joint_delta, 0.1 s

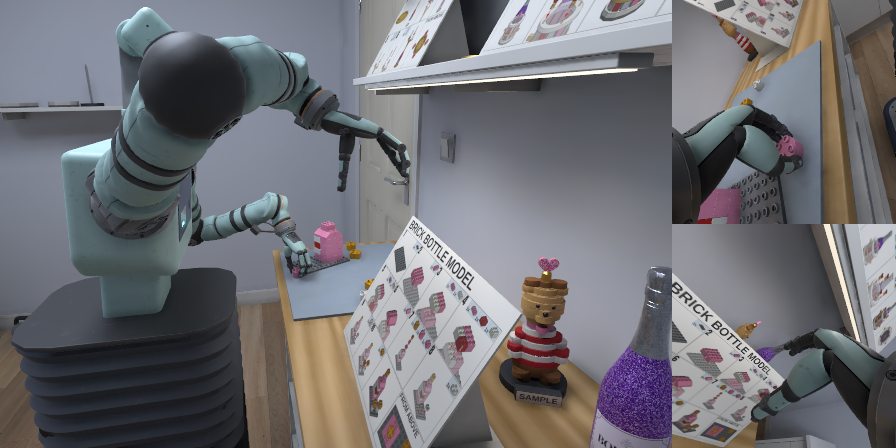R joints 121 87 -81 135 -148 123 -141, 413 -265 383, 16 -27 -95, 93 -27 23, 81, tips 13 -10 103, 18 89 104, 3 89 105. L joints -2 39 -3 130 84 -93 5, 339 236 25, 0 0 -100, -62 78 0, 25, tips 13 -20 104, 18 -57 105, 3 -58 105. Torso joints 273. Base. Camera 228 -883 504, 19 94 -29, 98 -20 -2

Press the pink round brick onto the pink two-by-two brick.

Rt500500500 L500500500500500500500485t501487497i499508498m500504499 B500500500
